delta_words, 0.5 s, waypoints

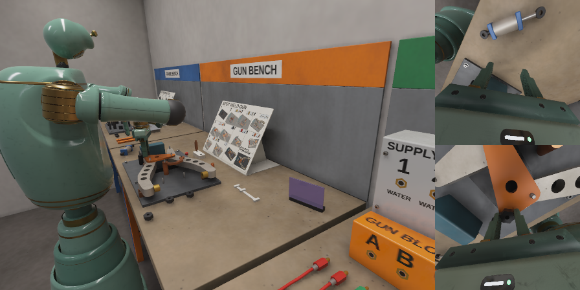R -353 350 1045, 0 100 0, 7 0 -100, 28. L -489 303 1297, 11 99 -7, 56 -1 83, 59. Base. Camera 1287, -2 30 95, 100 6 0

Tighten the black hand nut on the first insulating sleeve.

R right 2 up 1 near 1 cw 69 close 28 L near 1 tipleft 1 B500500499
